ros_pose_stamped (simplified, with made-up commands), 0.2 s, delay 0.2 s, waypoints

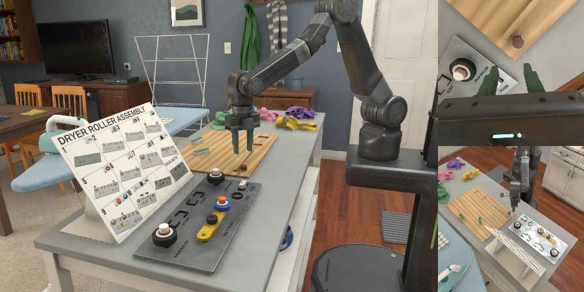R 503 326 107, 0 0 -100, -66 -75 0, 42. Base. Camera 183 1329 484, 36 -88 -33, -93 -36 -4
pose: {position: {x: 0.5032, y: 0.3255, z: 0.1067}, orientation: {x: -0.935, y: 0.355, z: 0.002, w: 0.002}}
gripper: {position: 0.0419}
base: {forward: 0.0000, left: 0.0000, turn_left: 0.000}

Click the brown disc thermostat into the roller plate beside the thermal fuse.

pose: {position: {x: 0.5130, y: 0.2928, z: 0.0666}, orientation: {x: -0.972, y: 0.236, z: 0.001, w: -0.002}}
base: {forward: 0.0000, left: 0.0003, turn_left: 0.000}
